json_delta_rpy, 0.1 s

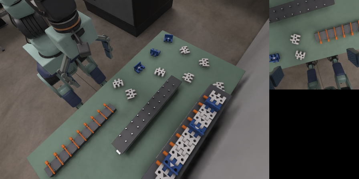R 431 7 324, 0 0 -100, 0 -100 0, 138. Base. Camera 744 -93 708, -36 30 -88, 75 66 -8

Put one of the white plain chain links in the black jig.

{"arm": {"position": {"x": -4.8, "y": 7.1, "z": -12.9}, "rotation": {"roll": 0.0, "pitch": -0.1, "yaw": -1.0}, "grip": 0.71}}
